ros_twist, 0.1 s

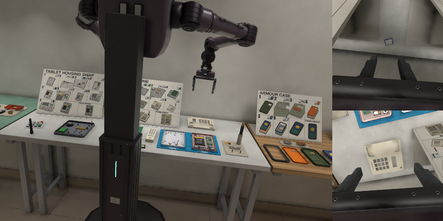R 441 -324 1035, 0 0 -100, 0 100 0, 110. L 512 270 924, 0 0 -100, -14 99 0, 43. Base. Camera -1003 -325 1400, 93 14 -34, 18 -98 9

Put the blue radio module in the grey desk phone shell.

right_twist: {linear: {x: -0.002, y: 0.002, z: -0.017}, angular: {x: 0.00, y: 0.00, z: 0.00}}
right_gripper: {position: 0.110}
left_twist: {linear: {x: 0.006, y: 0.002, z: -0.016}, angular: {x: 0.00, y: 0.00, z: 0.00}}
left_gripper: {position: 0.043}
cmd_vel: {linear: {x: 0.000, y: 0.000}, angular: {z: 0.00}}
